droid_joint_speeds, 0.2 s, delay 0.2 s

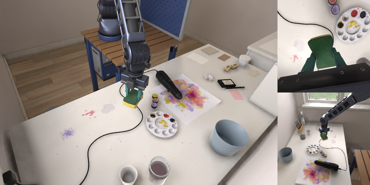R joints -62 38 8 97 -10 43 48, 435 623 902, 5 3 -100, -46 89 0, 48. Camera 778 1057 1454, -47 -55 -69, -79 61 6

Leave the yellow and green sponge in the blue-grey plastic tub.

[-0.16, 0.18, 0.13, -0.41, -0.16, 0.15, -0.30, 0.58]
